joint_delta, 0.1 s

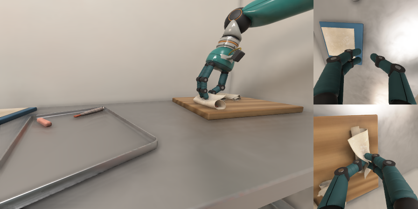R joints 119 93 -94 99 121 -69 -57, 519 -311 905, 5 35 -94, 14 92 35, 0, tips 0 -6 146, 12 5 148, -12 6 147. L joints 116 92 -79 113 97 -81 48, 507 308 935, 19 0 -98, -98 1 -19, 21, tips 0 20 145, 12 -19 146, -12 -18 147. Torso joints 380. Base. Head -18 12. Camera 183 -29 956, 93 -30 -21, -31 -95 0

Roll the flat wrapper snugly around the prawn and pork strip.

R547487460508479492529500t500505498i500494498m500496499 L503502502500502497499501t500500500i500500500m500500500 T498 B500500500
